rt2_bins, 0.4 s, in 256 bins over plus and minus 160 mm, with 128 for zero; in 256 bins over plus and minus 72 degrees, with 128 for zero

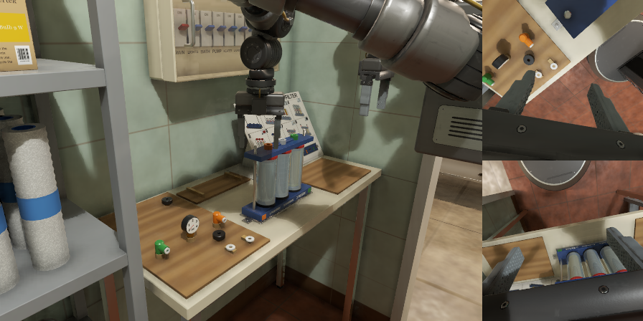R 280 -2 314, 0 0 -100, 0 100 0, 110. L 457 243 240, 0 0 -100, -83 -56 0, 70. Base. Camera -16 883 481, 60 -73 -34, -77 -64 1

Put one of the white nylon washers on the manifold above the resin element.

0 128 128 128 128 128 128 0 122 139 78 128 128 154 161 128 128 128
